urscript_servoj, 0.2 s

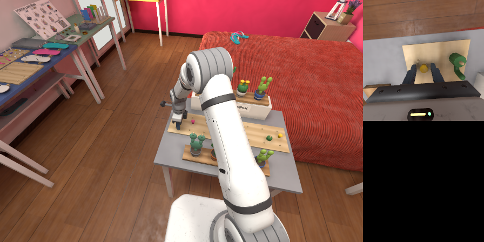R joints -28 49 96 0 35 121, 563 268 26, 0 -1 -100, 100 -5 0, 37. Torso joints 505. Base. Camera 0 163 752, 63 10 -77, 16 -99 0
servoj([-0.4911, 0.8523, 1.6728, -0.0070, 0.6195, 2.1158])
rq_move(168)
set_torso([0.505])
set_base([0.000, 0.000, 0.0000])

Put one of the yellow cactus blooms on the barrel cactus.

servoj([-0.4926, 0.8576, 1.6703, -0.0068, 0.6161, 2.1171])
set_base([0.000, 0.000, -0.0001])
